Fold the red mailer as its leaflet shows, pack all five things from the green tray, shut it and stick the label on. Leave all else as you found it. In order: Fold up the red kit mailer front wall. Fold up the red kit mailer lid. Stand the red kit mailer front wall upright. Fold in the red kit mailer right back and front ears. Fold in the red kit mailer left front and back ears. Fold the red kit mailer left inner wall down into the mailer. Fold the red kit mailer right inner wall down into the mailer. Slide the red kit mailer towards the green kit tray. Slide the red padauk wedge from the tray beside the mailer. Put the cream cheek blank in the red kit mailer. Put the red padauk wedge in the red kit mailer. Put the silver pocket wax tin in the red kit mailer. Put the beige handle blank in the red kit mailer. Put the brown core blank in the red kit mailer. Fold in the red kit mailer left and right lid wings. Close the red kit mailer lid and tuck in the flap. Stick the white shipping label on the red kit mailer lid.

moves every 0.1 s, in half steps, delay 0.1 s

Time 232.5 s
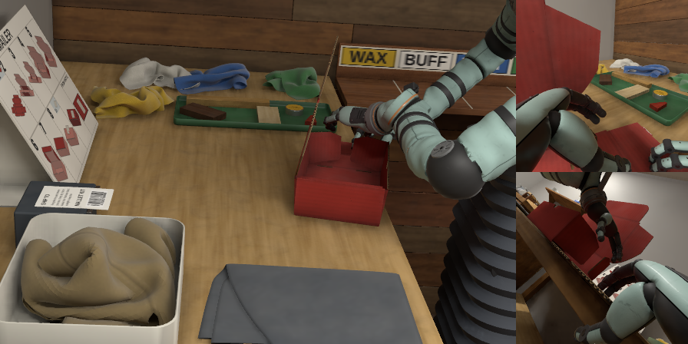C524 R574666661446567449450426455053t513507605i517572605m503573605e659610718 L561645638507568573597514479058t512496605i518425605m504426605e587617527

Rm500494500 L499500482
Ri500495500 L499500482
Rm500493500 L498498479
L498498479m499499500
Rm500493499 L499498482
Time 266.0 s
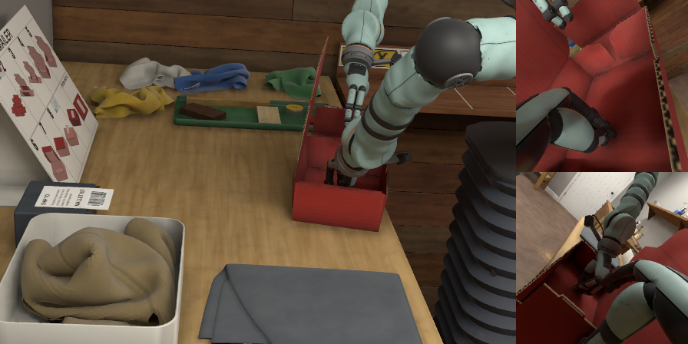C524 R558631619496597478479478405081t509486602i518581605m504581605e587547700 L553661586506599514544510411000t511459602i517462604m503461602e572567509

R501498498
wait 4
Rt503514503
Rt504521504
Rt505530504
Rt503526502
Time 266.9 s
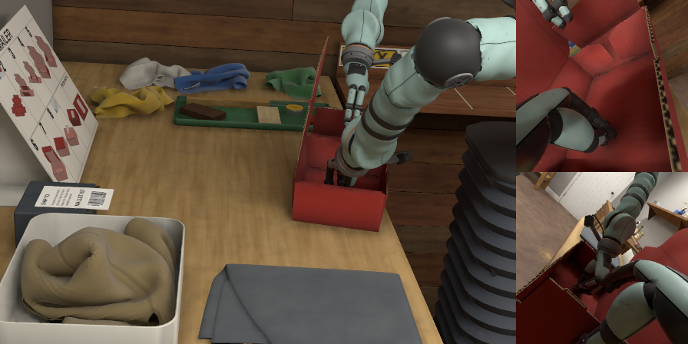C524 R558631619496597478479478405072t511497604i518581605m504581605e587546700 L553661586506599514544510411000t511459602i517462604m503461602e572567509

Rt503525499
Rt503525497
Rt503524495
Rt503524493
Rt502519493
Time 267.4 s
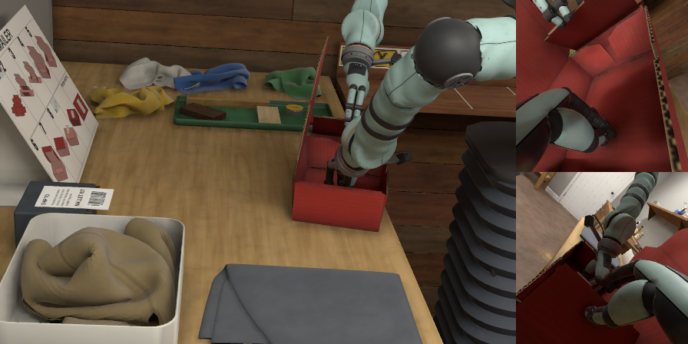C524 R558631619496597478479478405034t515534604i518581605m504581605e587546700 L553661586506599514544510411000t511459602i517462604m503461602e572567509

Rt500507496
Rt498491502
Rt497489502
Rt497489502
Rt497487502
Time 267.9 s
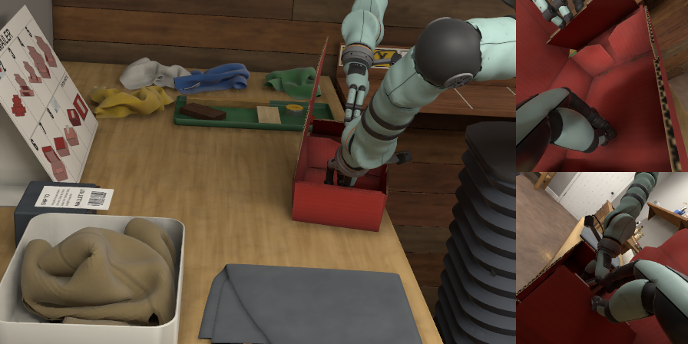C524 R558631619496597478479478405024t516545600i518581605m504581605e587546700 L553661586506599514544510411000t511459602i517462604m503461602e572567509

Rt496484503
Rt496486503
Rt497492502
Rt499497501
hold
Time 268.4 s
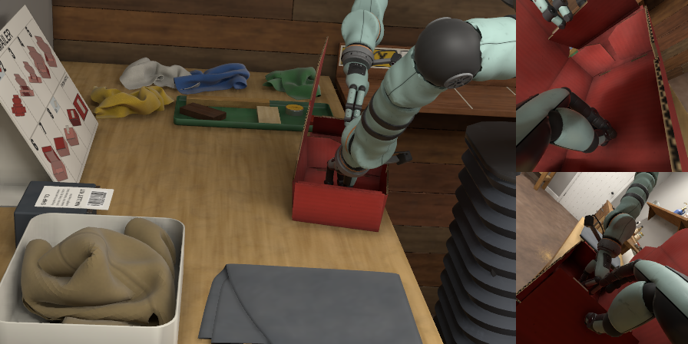C524 R558631619496597478479478405044t511524604i518581605m504581605e587546700 L553661586506599514544510411000t511459602i517462604m503461602e572567509

R501498498497500500500t502486500i500491500m500491500
R505496506494500501500t503478499
R507494518490498503500t503478499
R511490528485498504500t503484498e542540551
R514488535479498504500t502492499
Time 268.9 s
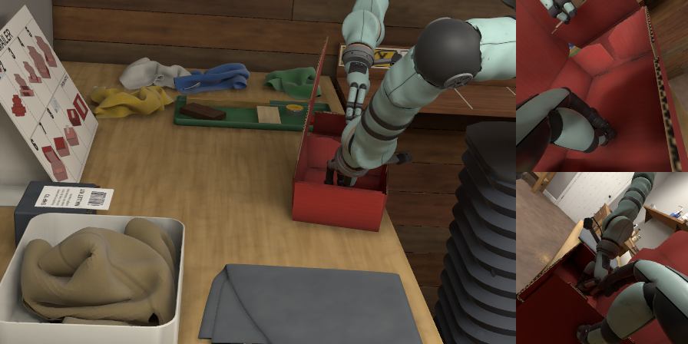C524 R559631620495597475479475406052t512509604i518573605m504573605e590549704 L553661586506599515544510411000t511459602i517462604m503461602e572567509

R512488537478498503500t500503501
R509490534475500504500t498508501
R506490529476500505500
R505490526476500505500
R505490526475500504500
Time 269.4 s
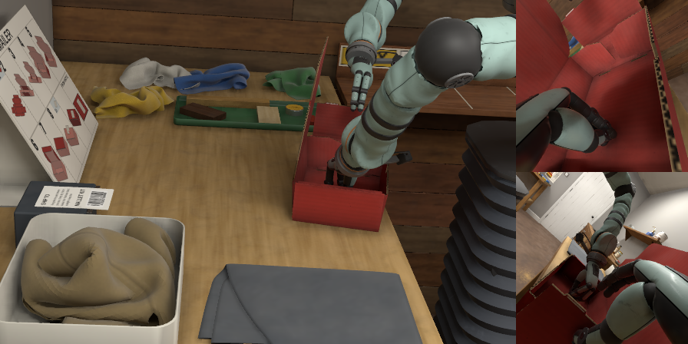C524 R562628630492589455482454413055t513505604i518572605m504572605e605561718 L553661586506599514544510411000t511459602i517462604m503461602e572567509

R504492528475500504500
R506496532476500505500
R508498536476500505500
R507502538476500505500
R508504536479500504500
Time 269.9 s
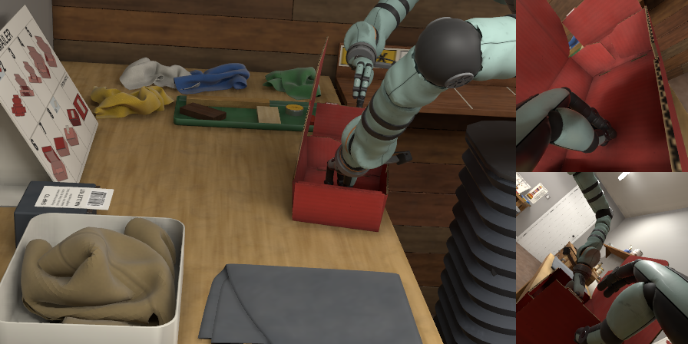C524 R563626639488576436484435426053t512506604i518572605m504572605e615569723 L553661586506599514544510411000t511459602i517462604m503461602e572567509

R507504528485500504500
R504502518489500502500
R502500507
hold
hold
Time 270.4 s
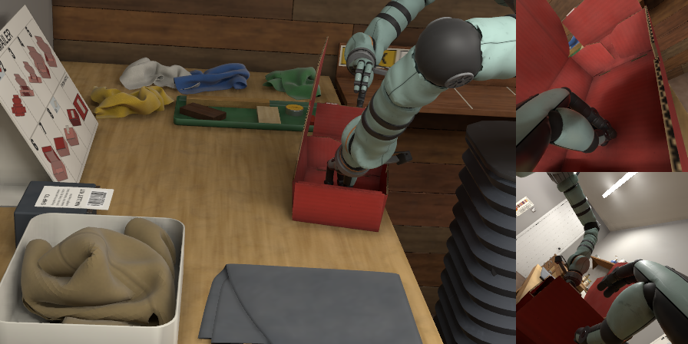C524 R564628646486566427486425435053t512506604i518572605m504572605e619572725 L553661586506599514544510411000t511459602i517462604m503461602e572567509

R500508500t500498500i500502500m500502500
R499518502499500502500
R500526503
R500532503497500500500
R500536497
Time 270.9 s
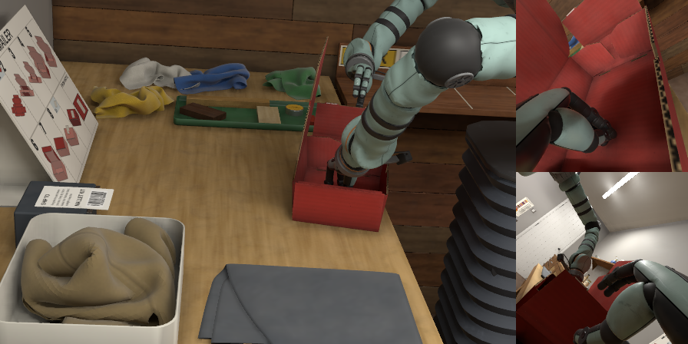C524 R564631646486566426487425436056t512505604i518574605m504574605e618575724 L553661586506599514544510411000t511459602i517462604m503461602e572567509

R500534493497500500500
R500524493
R499514492
R500504487e488504496
R500496483
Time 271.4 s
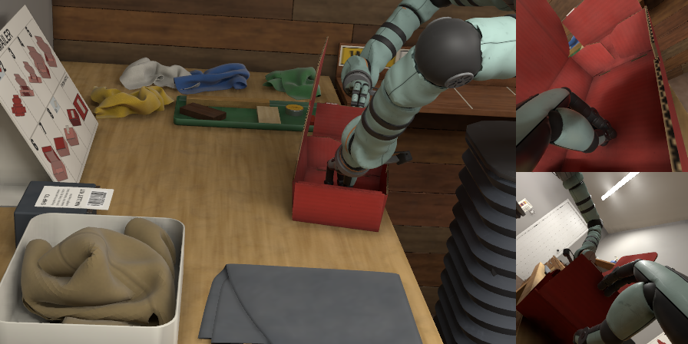C524 R564640646486564424487423437057t512504604i518574605m504574605e616582722 L553661586506599514544510411000t511459602i517462604m503461602e572567509

R498492476 L502508497
R494490471500498500500
R494490468
R496492469
R497494468
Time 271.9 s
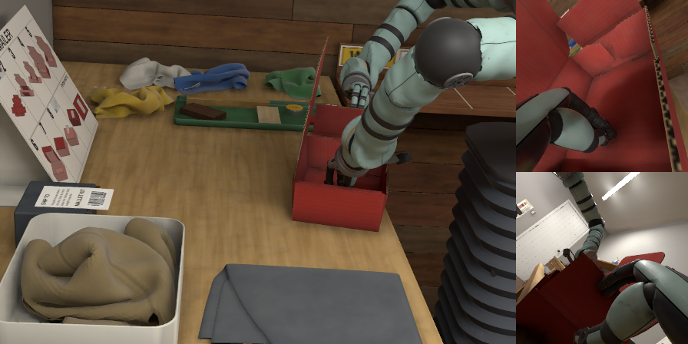C524 R563639640487564424487423437057t512504604i518574605m504574605e613583721 L553661586506599514544510411000t511459602i517462604m503462602e572567509

R494496468
R496498469
R497498468
R497500468503500500500
R497502468508498499500
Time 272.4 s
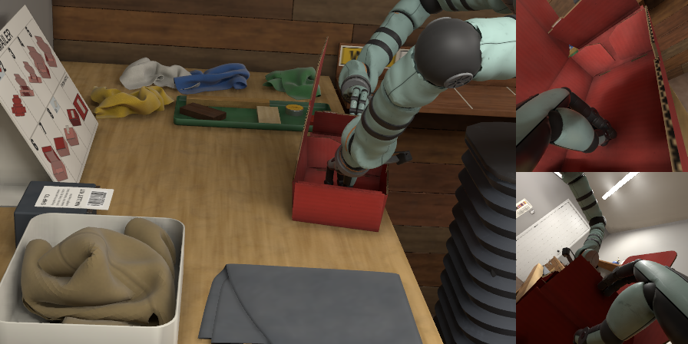C524 R562638631487564424487423437057t512504604i518574605m504574605e610586719 L553661586506599514544510411000t511459602i517462604m503462602e572567509

R497502468511500498500
R497502468514500498500m500501500
R496504475520500497500
R496504482522500497500
R498502486522500497500
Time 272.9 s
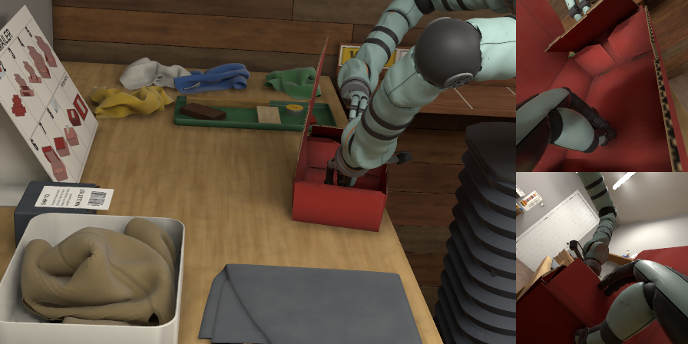C524 R560640623488573432486431429058t512504604i518574605m504575605e605585716 L553661586506599514544510411000t511459602i517462604m503462602e572567509

R500504487522500497500
R501506488524500495500
R500508490524500495500
R500510490524500495500m500499500
R500514490522500497500
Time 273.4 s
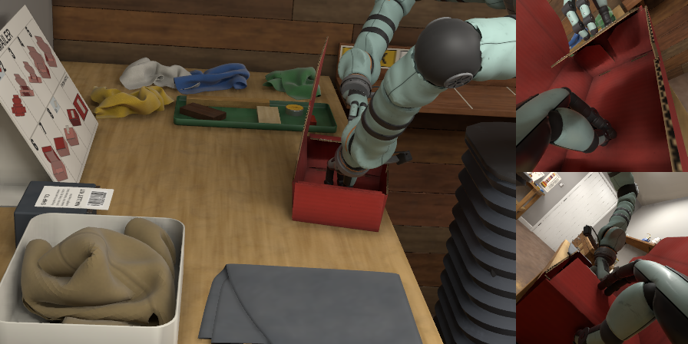C524 R560642621491586449484448416058t512504604i518574605m504575605e598577713 L553661586506599514544510411000t511459602i517462604m503462602e572567509

R500512493517500498500
R500508497511500498500
hold
R501500498503500500500
Rm499498500
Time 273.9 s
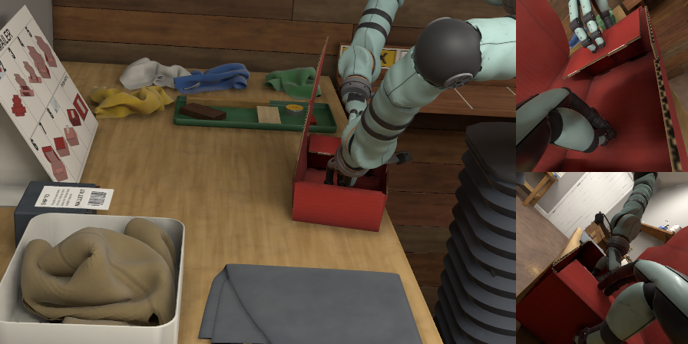C524 R560645620493592461483460410058t512504604i518574605m504575605e593572709 L553661586506599514544510411000t511459602i517462604m503462602e572567509

hold
hold
R501504498
R501510498503500500500 L502510497
R498514499504500498500
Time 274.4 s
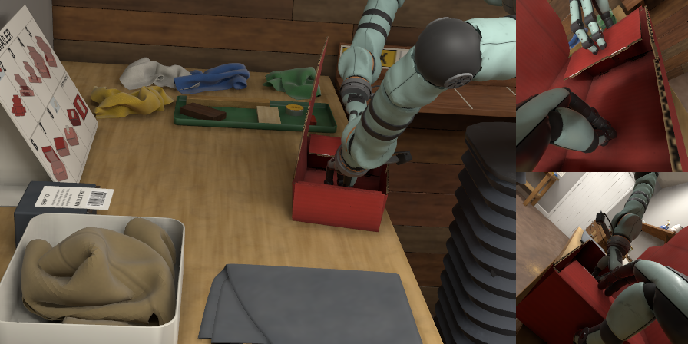C524 R560646620493592461483460410058t512504604i518574605m503575605e592572709 L553661586506599514544510411000t511459602i517462604m503462602e572567509

R499518502507500498500
R500520503511500498500m501498500 L502512497
R499518504517500498500
R501514506518500496500
R502508507521500496500 L502514497
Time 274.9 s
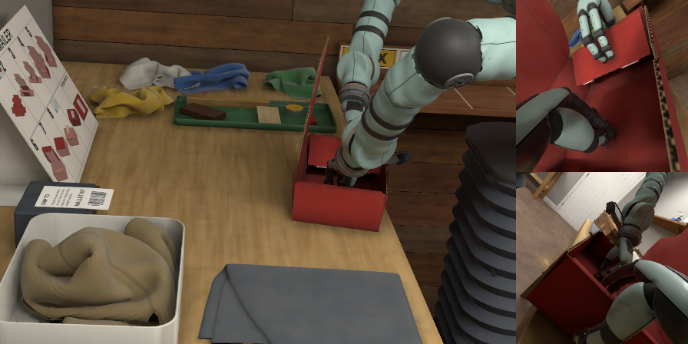C524 R560651621495595469483468407058t512504604i518574605m503574605e589570705 L553661586506599514544510411000t511459602i517462604m503462602e572567509

R502506507521500496500
R500504507520500497500
R500504507520500497500
R500504507521500496500
R501504506521500496500
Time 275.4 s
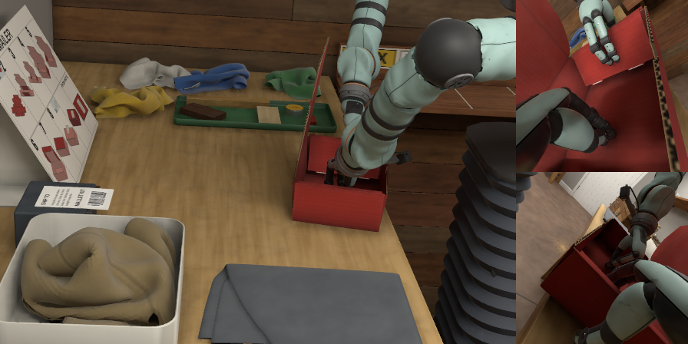C524 R560653624498599487482487403058t512504604i518575605m504574605e583560698 L553661586506599515544510411000t511459602i517462604m503462602e572567509

R502502507520500497500i500499500
R501502506517500498500
R499500504511500498500
R500500503
hold
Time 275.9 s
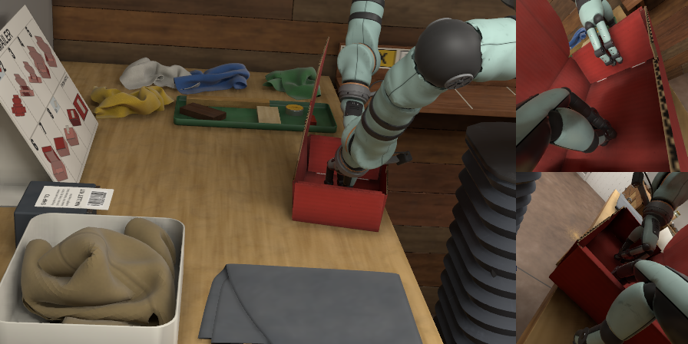C524 R561653626500600501481501402058t512504604i518574605m504574605e578552688 L553661586506599515544510411000t511459602i517462604m503462602e572567509

R500500500501500498500
hold
hold
R502500501503500500500
R500500503506500499500m499499500
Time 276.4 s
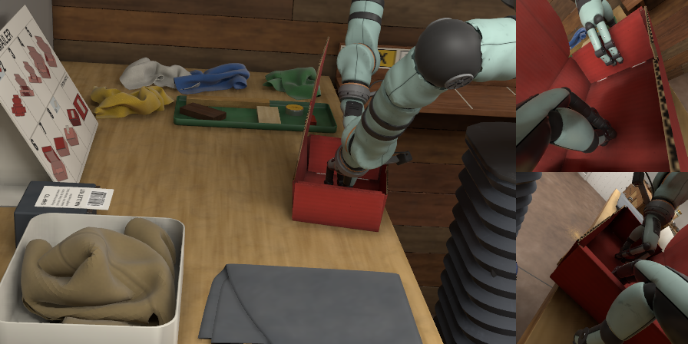C524 R561654626501600501481501402058t512504604i518574605m504574605e578551688 L553661586506599515544510411000t511459602i517462604m503462602e572567509

R499500504506500499500
R500500507507500498500
R501500508508500499500i500498501m500498501
R501500508508500499500
R503500510507500498500i500495501m500495501
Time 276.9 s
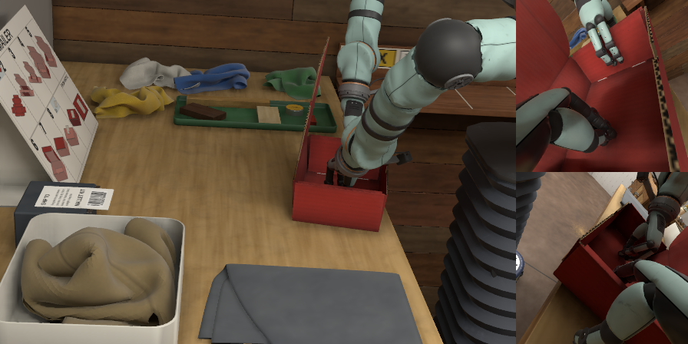C524 R561653627501600507482507402061t512504604i518578605m503578605e577548684 L553661586506599515544511411000t511459602i517462604m503462602e572567509

R502502511507500498500i500493500
R500504513508502499500i500492500m500492500
R502504514508502499500i500490500m500490499
Ri500488501m500488500
R503506512506500499500i500486501m500486499
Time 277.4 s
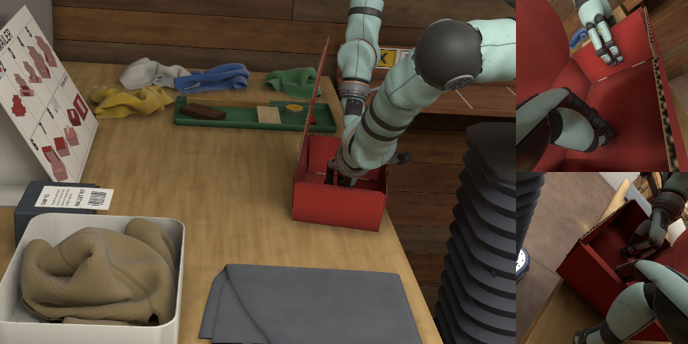C524 R561653628502599511482512402065t512504604i518581605m503581605e576545681 L553661586506599515543511411000t511458602i517462604m503461602e572567509

Ri500485501m500485499
Ri499483501m500483499
Ri499482500m500482499
Ri499481500m500481499
Ri500481500m500481499
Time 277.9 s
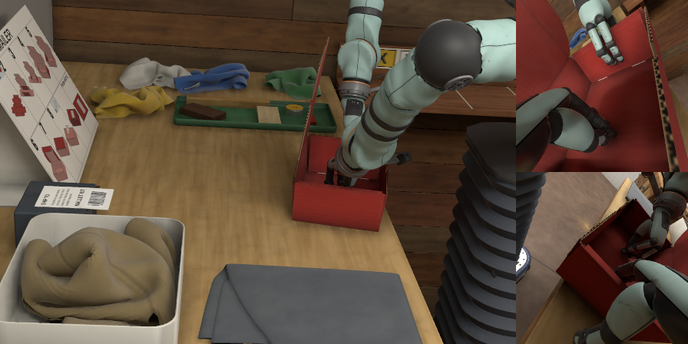C524 R561653628502599512482512402063t512504604i518580605m503580605e576545680 L553661586506599515543511411000t511458602i517462604m503461602e572567509

Ri500482500m500481498
Ri500482500
Rm500482498
Ri500483499
Ri500483499m501483498
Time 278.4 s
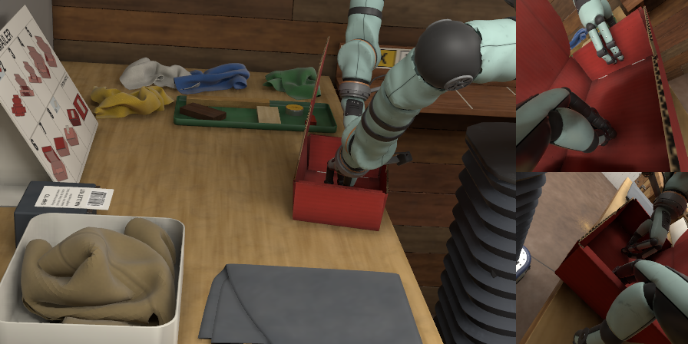C524 R561653628502599513482513402058t512504604i518574605m503574605e576545680 L553661586506599515543511411000t511458602i517462604m503461602e572567509

hold
R502504511m501486498
Ri499486500
R503502512i499487500m500487498
R503500512
R502498511i500488499
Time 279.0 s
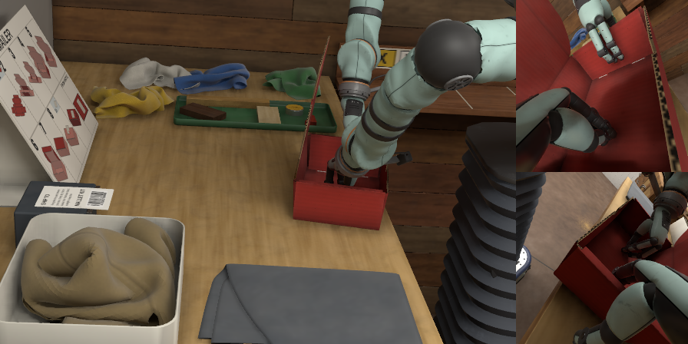C524 R561653628502599513482513403056t512504604i518572606m504572605e576544680 L553661586506599515543511411000t511458602i517462604m503461602e572567509

R503498510m501488498
R504498508
R502496507i499490499m500490498
R502494507i499491499m500490498
R502492507m500491498
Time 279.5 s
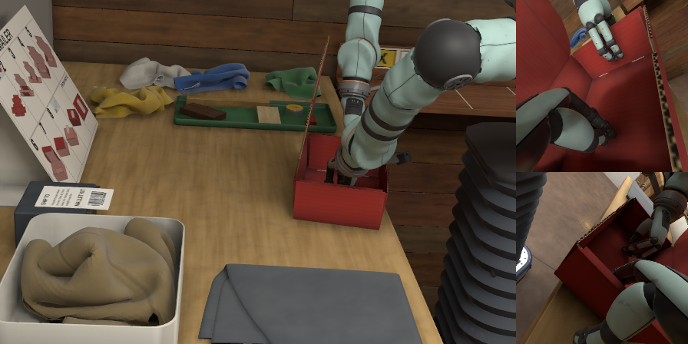C524 R561652629502599513482514403055t513504604i518571606m504571605e576544679 L553661586506599515543511411000t511458602i517462604m503461602e572567509

R502492504i500492499
Ri500492500m501492498
R501494506i500493500
Ri500494500m500493498
R502496504i500494500m500493499
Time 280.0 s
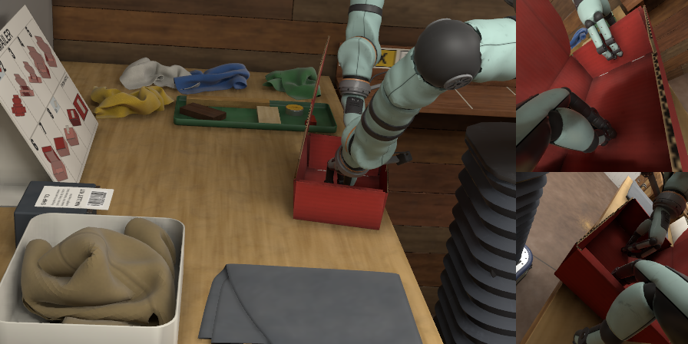C524 R561652629502599514482514403055t513504604i517571605m504571605e576543679 L553661586506599515543511411000t511458602i517462604m503461602e572567509

Ri500494500m500494499
Ri500495500
Rm500494499
Ri500495500m500495499
hold
Ri500496499 L502516497
Rm500495499 L501518496
L501522496
Ri500497500m500496499 L502524497
hold
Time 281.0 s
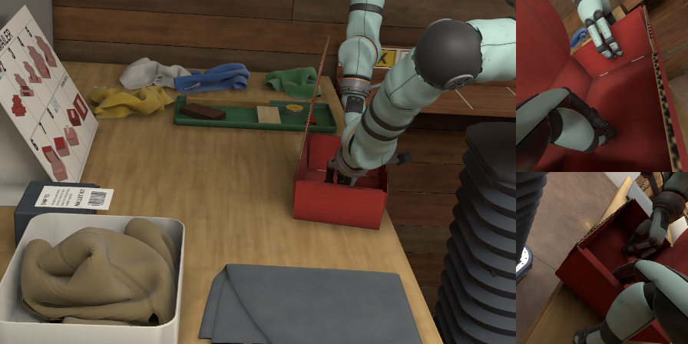C524 R561651629502599514482514403056t513504604i518573605m503573605e576543679 L553661586506599515544511411000t511458602i517462604m503462602e572568509

R499496504m500496500
R500496507
R500496510
Ri501496501
R498498509
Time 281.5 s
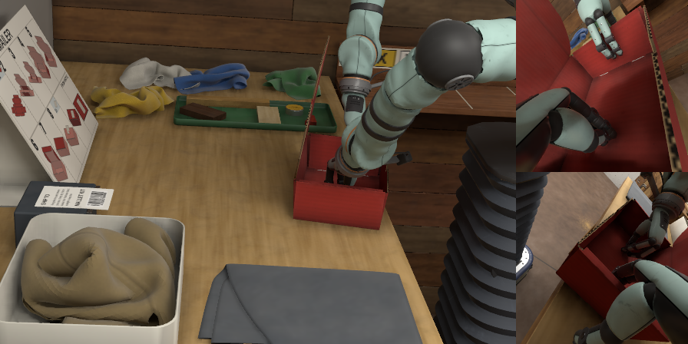C524 R561651630502599514482514403059t513504604i518575605m503576605e576542680 L553661586506599515544511411000t511458602i517462604m503462602e572568509

R499496512500498500500
Ri500493500m500492499
R500498510i499491500m500490499
Ri499490500m500489499
Ri499489500m500488498
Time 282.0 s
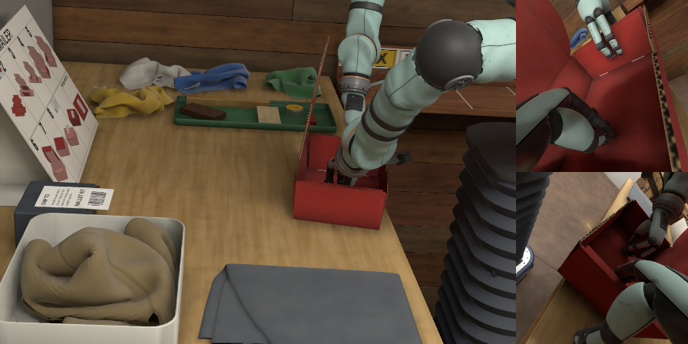C524 R561651631502599514483514402062t513504604i518578605m503578605e577542680 L553661586506599515543511411000t511458602i517462604m503462602e572568509

Ri500488500m500487498 L502524494
Ri500488500m500486498
Ri500487500
Rm500486498
Ri499487500m500485498
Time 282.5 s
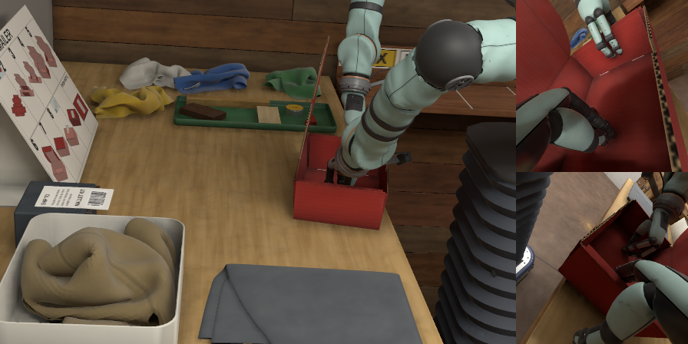C524 R561651631502599514483514402061t512504604i518577605m503577605e577542680 L553661586506599515543511411000t511458602i517462604m503461602e572568509

Ri499487500
hold
hold
R501500506m501488499
R501502506
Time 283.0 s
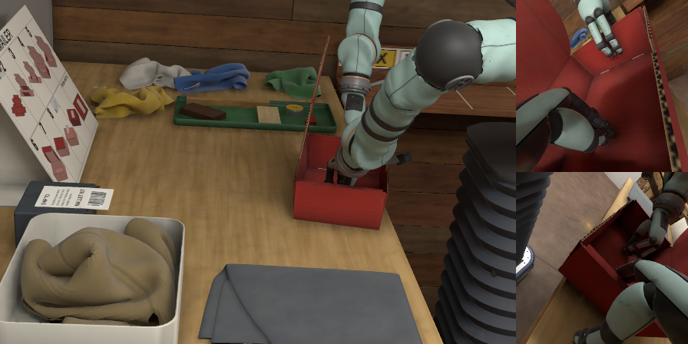C524 R561651631502599514483514402057t512504604i518574605m503574605e577542680 L553661586506599515543511411000t511458602i517462604m503461602e572568509

R501504506498500499500
R501506506
R501508506m500489499
R501510506500502500500i500491500m500490499
R500512507m500491499
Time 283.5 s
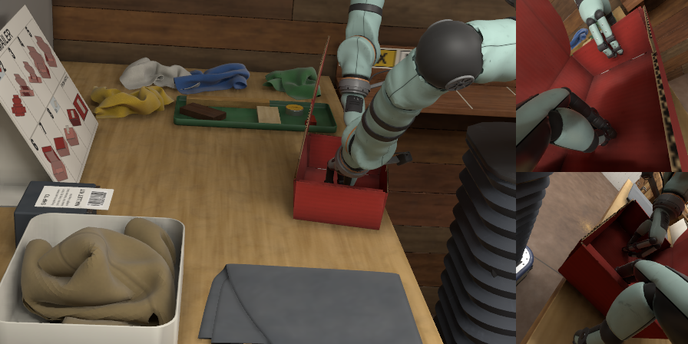C524 R561652631502599513483513402056t512504604i518572605m504572605e577543681 L553661586506599515543511411000t511458602i517462604m503461602e572568509

R500512507498500499500i500493500
R500514507m500492499
R501514508500500500500i500494500m500493500
R500512507i500495500m500494500
R500512507500500500500m500495500
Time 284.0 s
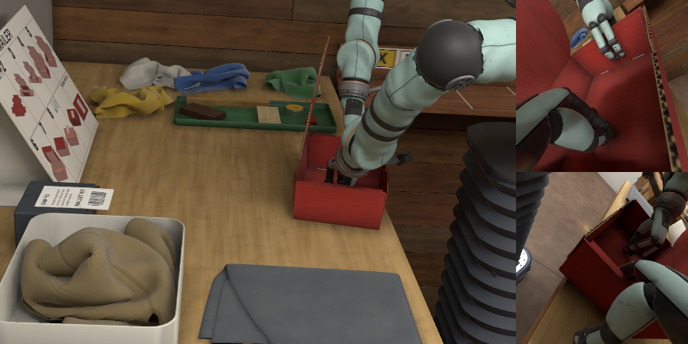C524 R561654631502599510483510402055t513504604i518571605m503571605e577546683 L553661586506599515543511411000t511458602i517462604m503461602e572568509

R500512507i499496500m500495500
Ri499496501
R500506507i500496501m500496501
Ri500496501
Ri500496500
Ri500496500m500495500
hold
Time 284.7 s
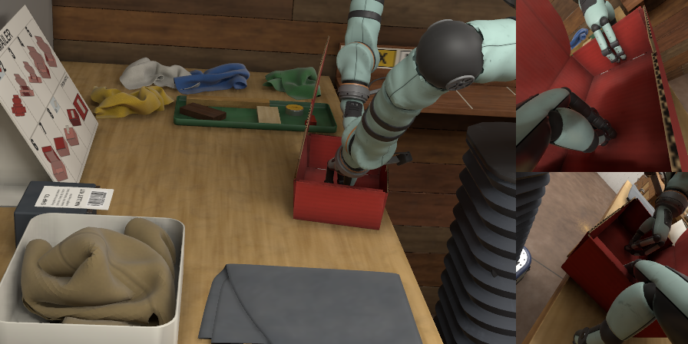C524 R561655631502600510483510402057t513504604i518573606m503573606e577548684 L553661586506599515543511411000t511458602i517462604m503461602e572568509

Rm500496500
Ri500496500
R499504504498502499500
R499506504
R498508506497500500500m500496499
R498508506i500497500
R501508506497500500500
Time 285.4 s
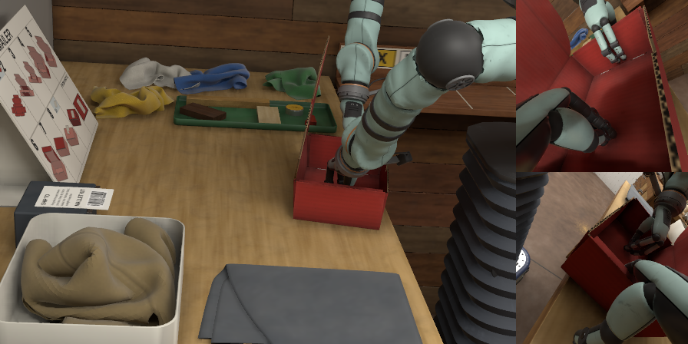C524 R561655631502600509482509402057t513504604i518573606m503573606e577549686 L553661586506599515543511411000t511458602i517462604m503461602e572568509

R501510506m500497500
R498510506497500500500i500498500
R498512506497500500500m500498500
hold
Ri500499500m500499500
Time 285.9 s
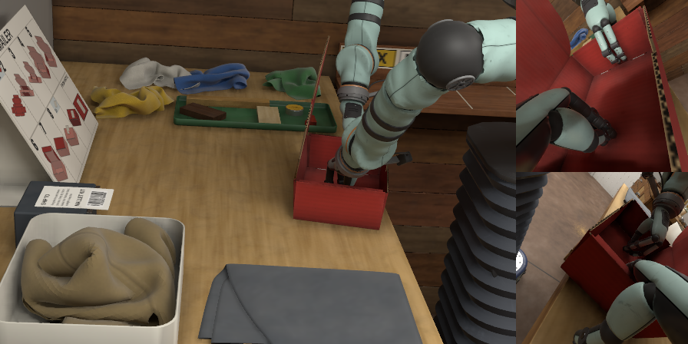C524 R561656631501600506483506402056t513504604i518573605m504572605e578551688 L553661586506599515543511411000t511458602i517462604m503461602e572568509

R500510507498500499500
hold
Ri500499500m500500501
hold
Ri500499500
Ri500499500m500500499
hold
R499506504 L502522497
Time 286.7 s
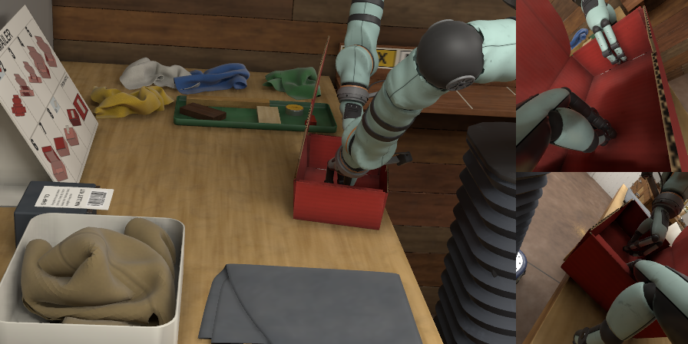C524 R561656631502600505483505402057t513504604i518574605m503573606e578551688 L553661586506599515543511411000t511458602i517462604m503461602e572568509

R499504502500500500500m500501500 L502520497
R498498499502500501500
R499494494 L502518497
R500490493i500500501
R499484492501500498500 L502516497
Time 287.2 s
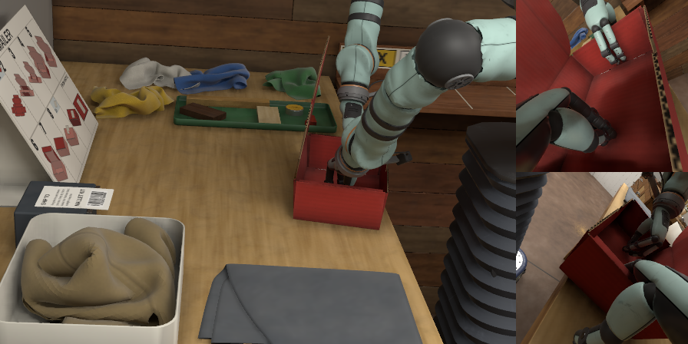C524 R561656630501600506483506402057t513504604i518573605m503574605e577550687 L553661586506599515544511411000t511458602i517462604m503462602e572568509

R499484492i500501500 L501514496
R500484493
R499484494 L502512497
R499486494 L502510497
R499490494
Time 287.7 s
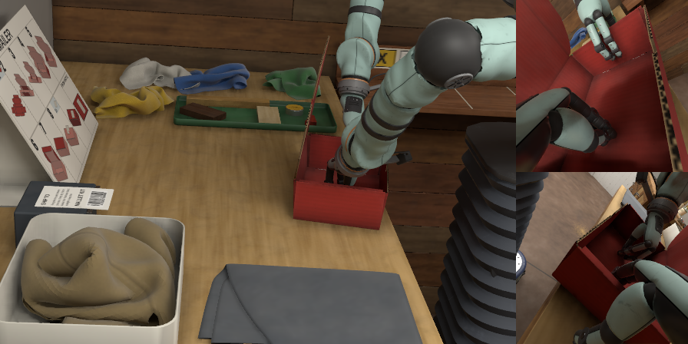C524 R561652629502600507483507402058t513504604i518574605m503574605e577546685 L553661586506599515544510411000t511458602i517462604m503462602e572567509

R500492497 L501508496
R501494498
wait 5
R501500498
hold
R500500500
hold
hold
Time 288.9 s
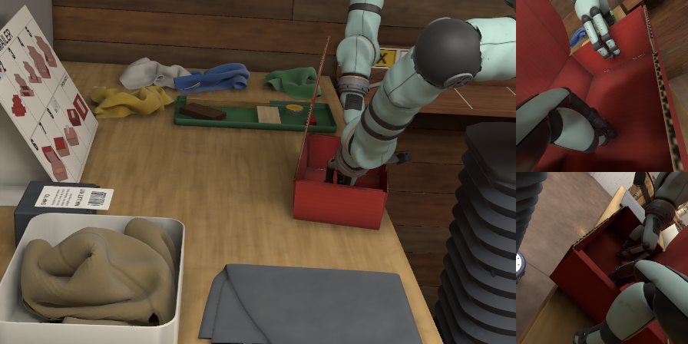C524 R561650629502600507483507402058t513504604i518574605m503574605e578545684 L553661586507599515544510411000t511458602i517462604m503462602e572567509

R501498496497500500500t500504500i500497500m500497500 L502502497
R499498494494500501500t500506500i500495500m500495500 L502498497
R499496494493500502500t500506500i500495500m500495500 L502490497
R499494494492500501500t500505500i500495500m500495500 L500484497
R502496497492500501500t500505500i500495500m500495500 L495482496502498501500t505479488
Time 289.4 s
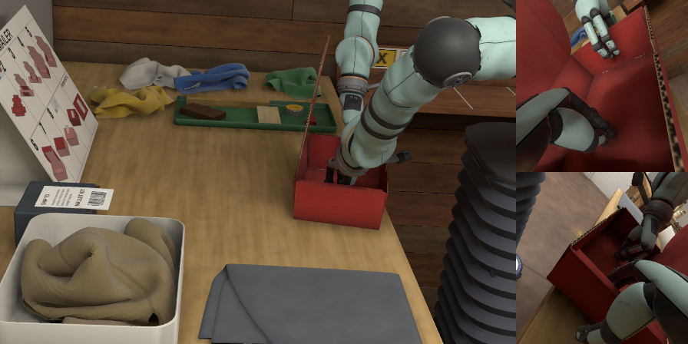C524 R560651628501600503483503402049t513509604i518570605m504570605e578547687 L553660585507599514544510411000t511458602i517462604m503461603e572566509

R502496497490500503500t500504500i500495500m500495500 L489486494502496501500i498515491
R504498495490500503500t500504500i500495500m500495500 L485492494503496502500
R499496494492500501500t500504500i500495500m500495500 L484496495503496502500t505479487i498516491
R499496494490500500500t500504500i500495500m500495500 L484498495504496501500
R500498497492500501500t500504500i500495500m500495500 L484498495504496501500t505479487
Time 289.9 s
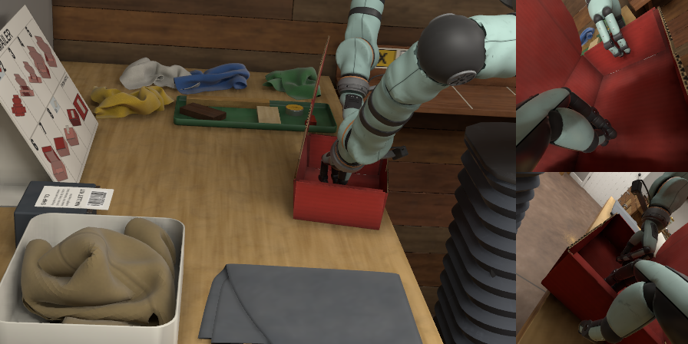C524 R560650626500600495483495402035t513515604i518562605m504563605e580551692 L549657584505598517546512412000t511458602i518462604m503461603e573565507

R501498498493500502500t500504500i500495500m500495500 L482498494503496502500i498516491
R502498497494500501500t500504500i500495500m500495500 L482496494505496504500
Rt500504500i500495500m500495500 L484496495505496504500
Rt500504500i500495500m500495500 L485498496503496502500
Rt500504500i500494500m500495500 L490498497503496502500
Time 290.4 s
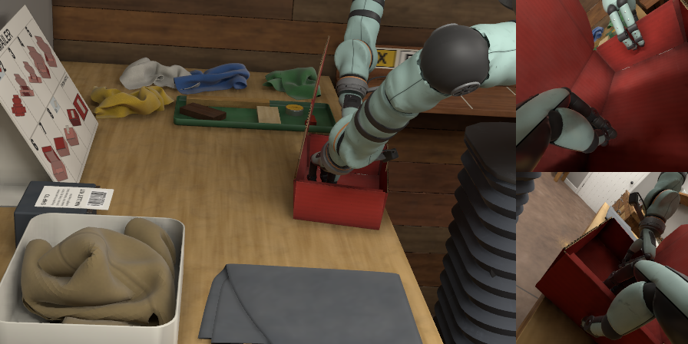C524 R559650626499599489483489402022t513521604i518555605m504555605e582554696 L544657583503598521549517415000t511458602i517462604m503461603e574568505

Rt500504500i500494500m500495500 L492498497
Rt500504500i500494500m500495500
Rt500504500i500494500m500495500
Rt500504500i500499500m500495500
Rt500501500m500495500
